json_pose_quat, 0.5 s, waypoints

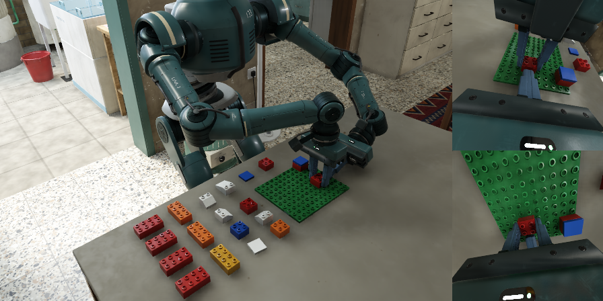R 513 -47 24, 0 0 -100, -100 2 0, 30. L 514 -9 21, -1 -91 -40, -100 1 -1, 0. Base. Camera 952 -687 626, -66 50 -56, 63 78 -4
{"right": {"position": [0.513, -0.047, 0.024], "rotation": [0.002, -0.699, 0.715, -0.002], "gripper": 0.030}, "left": {"position": [0.514, -0.009, 0.021], "rotation": [0.387, 0.587, -0.598, 0.385], "gripper": 0.000}, "base": [0.000, 0.000, 0.000]}

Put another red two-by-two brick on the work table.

{"right": {"position": [0.512, -0.048, 0.026], "rotation": [0.040, -0.698, 0.715, -0.019], "gripper": 0.001}, "left": {"position": [0.514, -0.009, 0.010], "rotation": [0.382, 0.592, -0.601, 0.378]}}
